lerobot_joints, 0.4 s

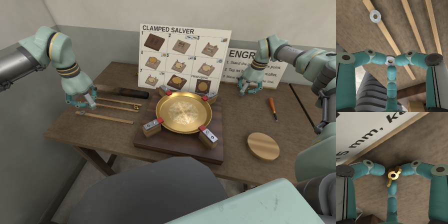R joints 93 62 -104 59 -113 97 -33, 515 -576 801, 0 0 -100, -100 0 0, 30, tips 0 -23 132, 20 12 133, -20 11 133. L joints 92 29 -86 83 -128 117 -15, 565 161 880, -1 0 -100, 87 -49 -1, 17, tips 0 14 132, 17 -9 132, -13 -8 133. Torso joints 252. Base. Head -17 49. Camera 101 -25 1285, 63 -20 -76, -30 -95 0
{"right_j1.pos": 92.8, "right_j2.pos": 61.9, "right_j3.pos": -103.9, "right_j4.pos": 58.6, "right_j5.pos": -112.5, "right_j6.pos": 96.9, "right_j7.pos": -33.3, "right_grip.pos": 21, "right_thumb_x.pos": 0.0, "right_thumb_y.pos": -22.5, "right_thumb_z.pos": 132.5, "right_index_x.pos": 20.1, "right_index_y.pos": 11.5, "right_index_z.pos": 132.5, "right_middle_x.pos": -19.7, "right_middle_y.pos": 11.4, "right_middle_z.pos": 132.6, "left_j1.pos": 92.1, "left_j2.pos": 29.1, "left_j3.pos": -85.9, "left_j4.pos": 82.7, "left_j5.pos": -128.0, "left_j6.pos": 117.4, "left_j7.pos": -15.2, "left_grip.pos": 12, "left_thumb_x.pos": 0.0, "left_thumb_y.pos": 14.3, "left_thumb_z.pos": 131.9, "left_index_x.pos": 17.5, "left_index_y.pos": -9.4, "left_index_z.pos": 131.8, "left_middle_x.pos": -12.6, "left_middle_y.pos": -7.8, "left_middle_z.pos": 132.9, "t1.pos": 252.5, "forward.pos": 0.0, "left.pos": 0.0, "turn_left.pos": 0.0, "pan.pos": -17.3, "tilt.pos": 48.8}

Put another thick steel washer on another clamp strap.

{"right_j1.pos": 92.7, "right_j2.pos": 61.8, "right_j3.pos": -103.9, "right_j4.pos": 58.3, "right_j5.pos": -112.4, "right_j6.pos": 96.9, "right_j7.pos": -33.5, "right_grip.pos": 12, "right_thumb_x.pos": 0.0, "right_thumb_y.pos": -16.8, "right_thumb_z.pos": 132.4, "right_index_x.pos": 13.7, "right_index_y.pos": 7.8, "right_index_z.pos": 132.5, "right_middle_x.pos": -13.4, "right_middle_y.pos": 7.8, "right_middle_z.pos": 132.6, "left_j1.pos": 95.7, "left_j2.pos": 21.0, "left_j3.pos": -84.6, "left_j4.pos": 90.5, "left_j5.pos": -125.8, "left_j6.pos": 125.1, "left_j7.pos": -3.0, "left_grip.pos": 1, "left_thumb_x.pos": 0.0, "left_thumb_y.pos": 11.4, "left_thumb_z.pos": 130.2, "left_index_x.pos": 14.3, "left_index_y.pos": -6.9, "left_index_z.pos": 130.1, "left_middle_x.pos": -8.4, "left_middle_y.pos": -3.8, "left_middle_z.pos": 129.2, "t1.pos": 252.5, "forward.pos": 0.0, "left.pos": 0.0, "turn_left.pos": 0.0, "pan.pos": -17.2, "tilt.pos": 48.8}
